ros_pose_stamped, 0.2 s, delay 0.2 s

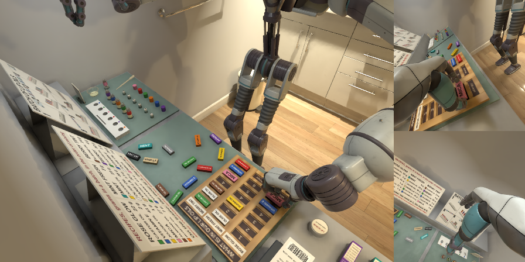R 697 -121 547, 0 0 -100, 100 0 0, 119, tips 21 -13 152, 30 130 154, 6 130 155. L 559 457 57, -1 -1 -100, 3 100 -1, 34, tips 21 -21 153, 22 -94 154, 9 -56 78. Camera 1001 579 782, -47 -52 -71, -71 70 -4
right_pose: {position: {x: 0.6966, y: -0.1206, z: 0.5466}, orientation: {x: -0.707, y: -0.707, z: 0.000, w: 0.001}}
right_gripper: {position: 0.1190}
right_thumb: {thumb_x: 0.0213, thumb_y: -0.0135, thumb_z: 0.1519}
right_index: {index_x: 0.0300, index_y: 0.1296, index_z: 0.1536}
right_middle: {middle_x: 0.0057, middle_y: 0.1303, middle_z: 0.1545}
left_pose: {position: {x: 0.5588, y: 0.4571, z: 0.0567}, orientation: {x: -0.017, y: -1.000, z: 0.005, w: 0.003}}
left_gripper: {position: 0.0335}
left_thumb: {thumb_x: 0.0214, thumb_y: -0.0212, thumb_z: 0.1528}
left_index: {index_x: 0.0216, index_y: -0.0941, index_z: 0.1541}
left_middle: {middle_x: 0.0087, middle_y: -0.0561, middle_z: 0.0785}

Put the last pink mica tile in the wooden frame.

right_pose: {position: {x: 0.6965, y: -0.1209, z: 0.5467}, orientation: {x: -0.707, y: -0.707, z: 0.000, w: 0.001}}
left_pose: {position: {x: 0.5589, y: 0.4573, z: 0.0527}, orientation: {x: -0.017, y: -1.000, z: 0.001, w: 0.001}}
left_gripper: {position: 0.0184}
left_thumb: {thumb_x: 0.0234, thumb_y: -0.0352, thumb_z: 0.1508}
left_index: {index_x: 0.0235, index_y: -0.0802, index_z: 0.1521}
left_middle: {middle_x: 0.0088, middle_y: -0.0562, middle_z: 0.0784}
